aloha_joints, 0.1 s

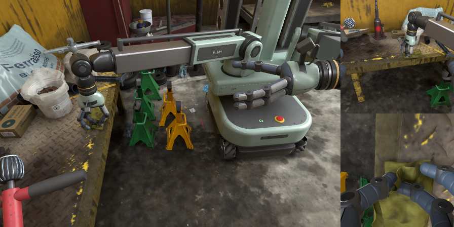R joints 67 98 269 3 -94 15, 337 -809 467, 8 -5 -100, 15 -99 6, 12, tips 0 -9 145, 12 36 146, -12 4 144. L joints -29 106 244 77 -81 19, 540 -370 759, -27 -95 -18, -96 28 0, 126, tips 0 75 145, 12 -74 147, -12 -74 147. Torso joints 106. Camera 916 -546 1024, -73 3 -68, 8 100 -4
[-0.505, 1.857, 0.244, 1.335, -1.410, 0.324, 1.00, 0.000, 0.075, 0.145, 0.012, -0.074, 0.147, -0.012, -0.074, 0.147, 1.166, 1.710, 0.269, 0.050, -1.636, 0.259, 0.09, 0.000, -0.009, 0.145, 0.012, 0.036, 0.146, -0.012, 0.004, 0.144, 0.106]

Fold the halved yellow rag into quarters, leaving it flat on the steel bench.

[-0.505, 1.857, 0.244, 1.335, -1.410, 0.325, 1.00, 0.000, 0.075, 0.145, 0.012, -0.074, 0.147, -0.012, -0.074, 0.147, 1.188, 1.708, 0.270, 0.061, -1.641, 0.234, 0.08, 0.000, -0.007, 0.145, 0.012, 0.036, 0.146, -0.012, 0.003, 0.144, 0.106]
